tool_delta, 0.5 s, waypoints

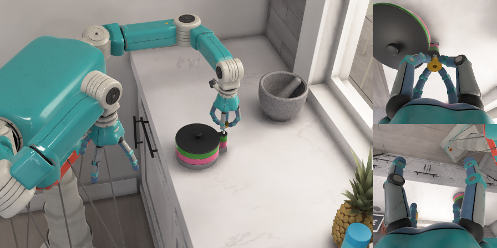R -171 923 928, 0 100 0, 35 0 94, 126, tips 0 -73 123, 72 0 123, 0 72 123, -72 0 123. L 154 1155 1338, 0 100 0, 26 0 97, 25, tips 0 19 122, 19 0 122, 0 -19 122, -19 0 122. Base. Camera 1284, 1 66 75, 100 -2 0

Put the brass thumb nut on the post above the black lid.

R500500499500500500500 L499499519500500480485t500493497i489500495m500510496r511500495 B500500500
